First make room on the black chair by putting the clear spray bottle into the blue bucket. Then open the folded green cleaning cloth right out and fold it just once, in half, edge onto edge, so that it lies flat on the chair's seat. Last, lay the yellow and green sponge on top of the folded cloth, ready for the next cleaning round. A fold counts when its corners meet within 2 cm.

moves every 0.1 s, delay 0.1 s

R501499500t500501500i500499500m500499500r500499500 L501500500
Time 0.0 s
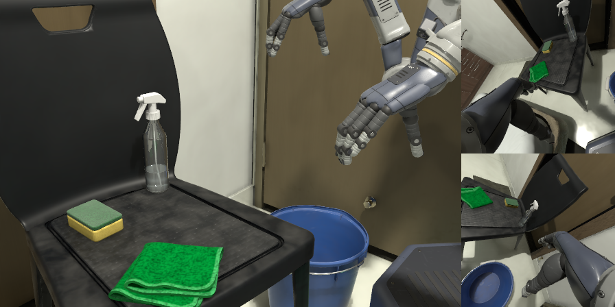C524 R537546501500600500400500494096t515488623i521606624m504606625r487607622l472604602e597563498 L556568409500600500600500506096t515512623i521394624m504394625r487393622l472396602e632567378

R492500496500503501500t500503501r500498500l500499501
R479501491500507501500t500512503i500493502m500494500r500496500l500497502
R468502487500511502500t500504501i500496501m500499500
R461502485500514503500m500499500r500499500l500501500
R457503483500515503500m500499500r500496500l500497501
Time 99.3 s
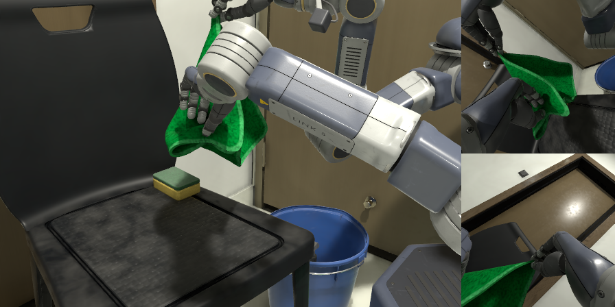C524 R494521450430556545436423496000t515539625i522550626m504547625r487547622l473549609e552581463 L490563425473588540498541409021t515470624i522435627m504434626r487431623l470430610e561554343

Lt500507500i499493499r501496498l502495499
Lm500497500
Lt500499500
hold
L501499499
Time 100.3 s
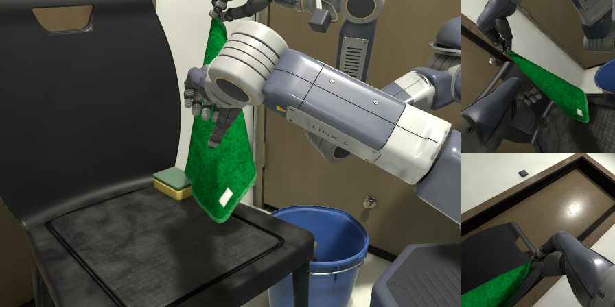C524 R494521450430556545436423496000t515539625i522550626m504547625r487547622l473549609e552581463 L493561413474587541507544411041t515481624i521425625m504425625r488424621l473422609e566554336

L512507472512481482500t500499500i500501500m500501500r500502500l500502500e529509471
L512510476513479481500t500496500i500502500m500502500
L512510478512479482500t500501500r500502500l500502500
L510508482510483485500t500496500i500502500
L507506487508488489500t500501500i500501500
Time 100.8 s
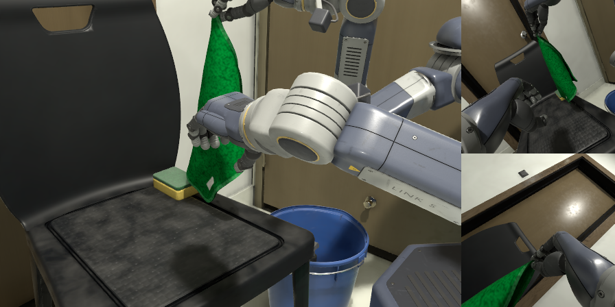C524 R494521450430556545436423496000t515539625i522550626m504547625r487547622l473549609e552580463 L500565399486584553554552433035t515478624i521428625m504428625r488427621l473425609e582560320

L504503493504494494500i500499500
Li500499500
hold
hold
hold
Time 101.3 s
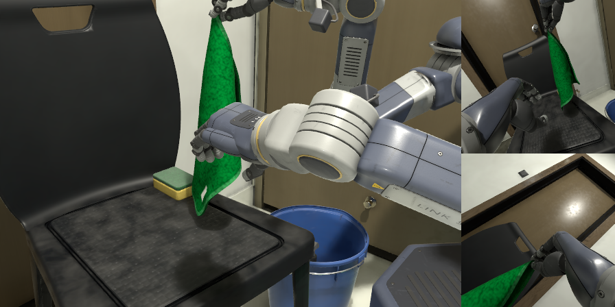C524 R494521450431556545436423496000t515539625i522550626m504547625r487547622l473549609e552580463 L501567396488582556563550441036t515479624i521427625m504428625r488427621l473425609e587561316

hold
L500498501
hold
hold
hold
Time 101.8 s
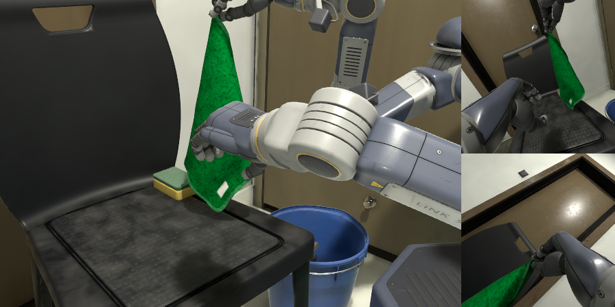C524 R494521450431556545436423496000t515539625i522550626m504547625r487547622l473549609e552580463 L501566396488582556563550441036t515479624i521427625m504428625r488427621l473425609e587561317

hold
hold
hold
hold
hold
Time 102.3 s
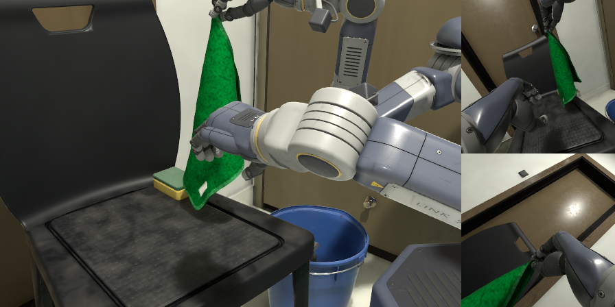C524 R494521450431556545436423496000t515539625i522550626m504547625r487547622l473549609e552580463 L501566396488582556563550441036t515479624i521427625m504428625r488427621l473425609e587561317

hold
hold
hold
hold
hold
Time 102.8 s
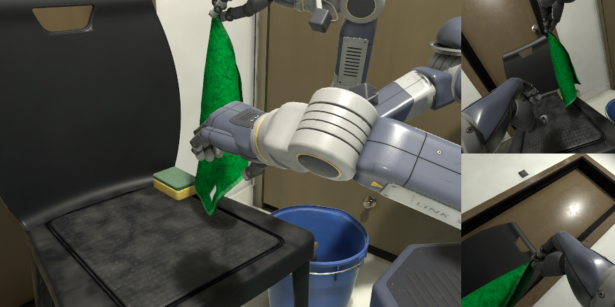C524 R494521450431556545436423496000t515539625i522550626m504547625r487547622l473549609e552580463 L501566396488582556563550441036t515479624i521427625m504428625r488427621l473425609e587561317

hold
hold
hold
hold
hold
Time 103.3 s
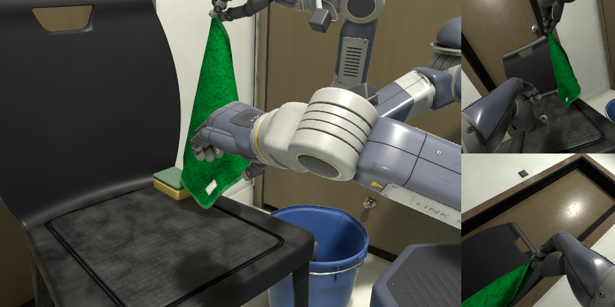C524 R494521450431556545436423496000t515539625i522550626m504547625r487547622l473549609e552580463 L501566396488582556563550441036t515479624i521427625m504428625r488427621l473425609e587561317

hold
hold
hold
hold
hold
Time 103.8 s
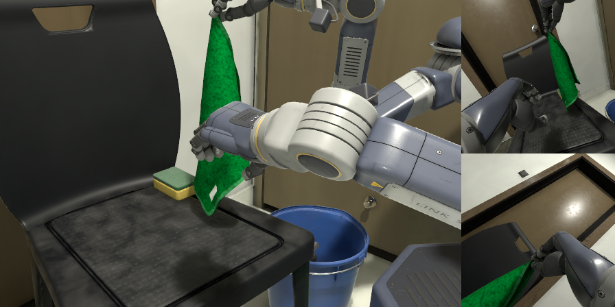C524 R494521450430556545436423496000t515539625i522550626m504547625r487547622l473549609e552580463 L501566396488582556563550441036t515479624i521427625m504428625r488427621l473425609e587561317

hold
hold
hold
hold
hold
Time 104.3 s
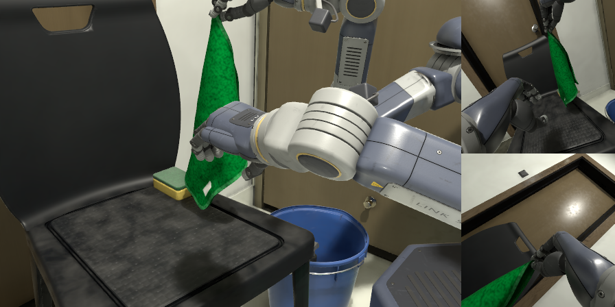C524 R494521450431556545436423496000t515539625i522550626m504547625r487547622l473549609e552580463 L501566396488582556563550441036t515479624i521427625m504428625r488427621l473425609e587561317

hold
hold
hold
hold
hold
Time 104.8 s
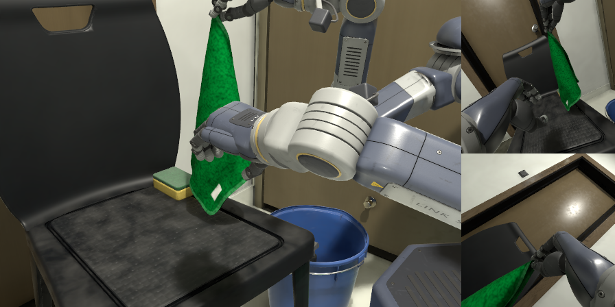C524 R494521450430556545436423496000t515539625i522550626m504547625r487547622l473549609e552580463 L501566396488582556563550441036t515479624i521427625m504428625r488427621l473425609e587561317

hold
hold
hold
hold
hold
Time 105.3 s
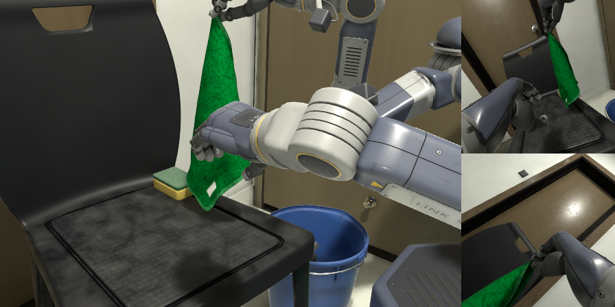C524 R494521450431556545436423496000t515539625i522550626m504547625r487547622l473549609e552580463 L501566396488582556563550441036t515479624i521427625m504428625r488427621l473425609e587561317

hold
hold
hold
hold
hold
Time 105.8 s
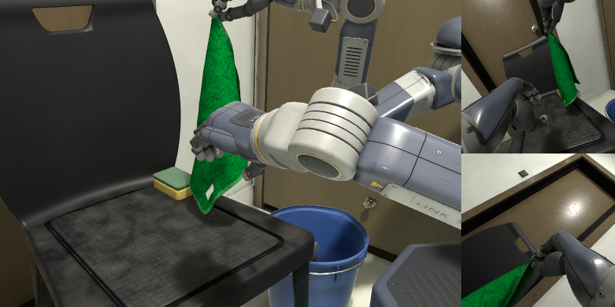C524 R494521450431556545436423496000t515539625i522550626m504547625r487547622l473549609e552580463 L501566396488582556563550441036t515479624i521427625m504428625r488427621l473425609e587561317

hold
hold
hold
hold
hold
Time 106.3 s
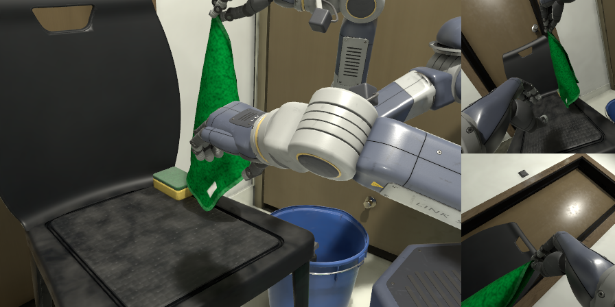C524 R494521450431556545436423496000t515539625i522550626m504547625r487547622l473549609e552580463 L501566396488582556563550441036t515479624i521427625m504428625r488427621l473425609e587561317

hold
hold
hold
hold
hold
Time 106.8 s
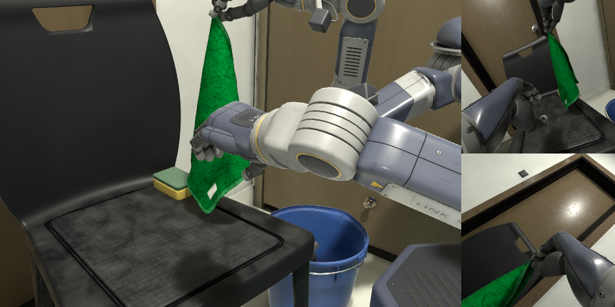C524 R494521450431556545436423496000t515539625i522550626m504547625r487547622l473549609e552580463 L501566396488582556563550441036t515479624i521427625m504428625r488427621l473425609e587561317

hold
hold
hold
hold
hold
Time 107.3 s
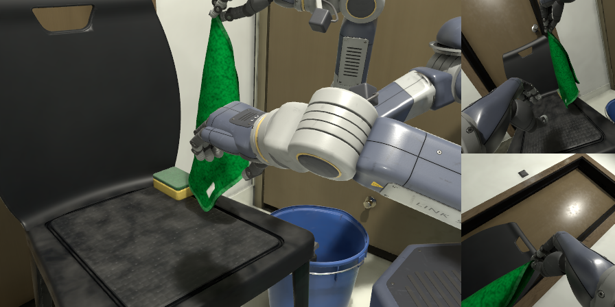C524 R494521450431556545436423496000t515539625i522550626m504547625r487547622l473549609e552580463 L501566396488582556563550441036t515479624i521427625m504428625r488427621l473425609e587561317

hold
hold
hold
hold
hold
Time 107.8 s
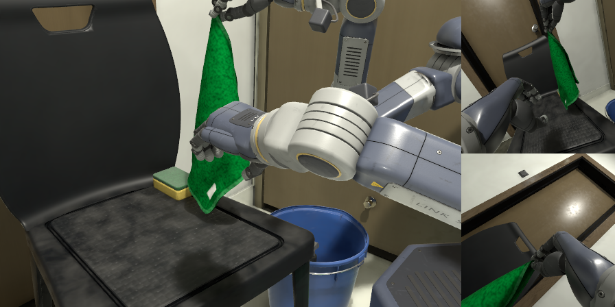C524 R494521450431556545436423496000t515539625i522550626m504547625r487547622l473549609e552580463 L501566396488582556563550441036t515479624i521427625m504428625r488427621l473425609e587561317

hold
hold
hold
hold
hold
